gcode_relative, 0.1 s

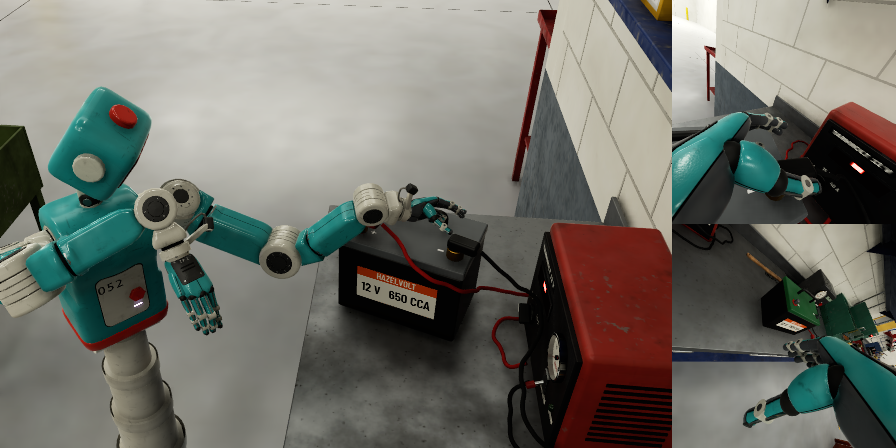R 359 31 320, 0 0 -100, 100 0 0, 63, tips 10 -8 81, 14 69 82, 3 70 83, -8 70 80, -19 69 68. L 402 531 273, 88 35 -32, 38 -92 4, 58, tips 10 3 82, 15 -64 83, 4 -65 83, -6 -27 43, -14 -25 39. Camera 1016 -254 1002, -62 50 -60, 63 78 0

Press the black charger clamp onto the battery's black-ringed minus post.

T2 G91 G1 X-7.8 Y-11.8 Z11.6 A0.0 B0.0 C0.0 S57.7
